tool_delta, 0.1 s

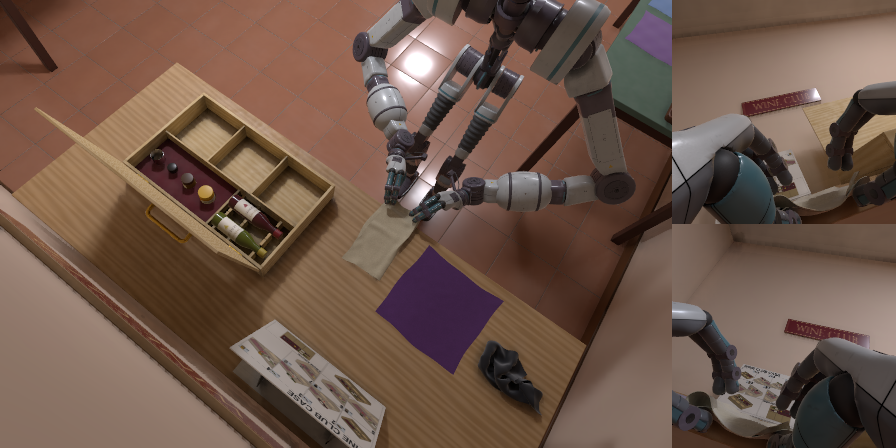R 309 1361 695, -15 42 -89, -29 -88 -37, 30, tips 22 33 153, 29 83 154, 6 83 154. L 389 1362 639, -82 42 -38, 28 88 37, 31, tips 21 -32 153, 30 -84 155, 6 -83 155. Base. Camera 2197, 7 91 40, 100 -8 0

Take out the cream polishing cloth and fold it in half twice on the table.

R500502504500500500501t500500500i500500500m500500500 L497498503500500500499t500500500i500500500m500500500 B500500500
